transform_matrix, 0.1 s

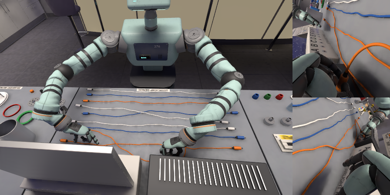R 622 -254 57, 26 0 -97, 2 100 0, 61, tips 13 -11 103, 13 89 104, 5 37 62. L 659 103 38, 43 -1 -90, 1 100 -1, 3, tips 16 -28 90, 16 -48 92, 6 -38 53. Base. Camera 858 60 634, -65 -10 -75, -8 99 -6
right matrix: -0.967 0.020 0.256 0.622 0.021 1.000 -0.001 -0.254 -0.255 0.005 -0.967 0.057; gripper: 0.061; thumb: 0.013 -0.011 0.103; index: 0.013 0.089 0.104; middle: 0.005 0.037 0.062
left matrix: -0.904 0.006 0.428 0.659 0.000 1.000 -0.013 0.103 -0.428 -0.011 -0.904 0.038; gripper: 0.003; thumb: 0.016 -0.028 0.090; index: 0.016 -0.048 0.092; middle: 0.006 -0.038 0.053
base: 0.000 0.000 0.000

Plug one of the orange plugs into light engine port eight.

right matrix: -0.967 0.020 0.254 0.622 0.021 1.000 -0.001 -0.254 -0.254 0.005 -0.967 0.057
left matrix: -0.904 0.005 0.428 0.664 0.000 1.000 -0.012 0.103 -0.428 -0.010 -0.904 0.038; gripper: 0.000; thumb: 0.017 -0.041 0.083; index: 0.018 -0.035 0.084
